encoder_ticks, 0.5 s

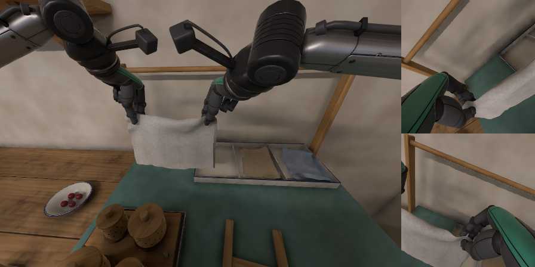R joints 121 30 -86 114 69 -70 89, 470 78 271, 15 36 -92, 97 12 21, 0, tips 15 40 124, 24 54 125, 6 53 124, -10 43 56, -22 42 51. L joints 122 68 -80 119 83 -99 53, 446 264 271, -6 8 -99, -99 -13 5, 0, tips 15 -38 124, 24 -52 125, 6 -54 124, -10 -43 56, -22 -41 51. Torso joints 241. Base. Head 13 24. Camera 149 20 426, 83 20 -52, 22 -98 -3
3419,2390,1074,3342,2833,1254,3065,0,15,40,124,24,54,125,6,53,124,-10,43,56,-22,42,51,3436,2825,1137,3400,2987,916,2649,0,15,-38,124,24,-52,125,6,-54,124,-10,-43,56,-22,-41,51,241,0,0,2048,2191,2321

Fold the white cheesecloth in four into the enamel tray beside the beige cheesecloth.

3377,2448,1054,3396,2818,1270,3064,0,16,50,120,22,47,123,5,49,122,-10,43,56,-21,42,51,3409,2804,1102,3435,2978,940,2711,0,16,-49,120,22,-45,123,6,-50,122,-10,-43,56,-22,-41,51,243,0,0,2048,2191,2321
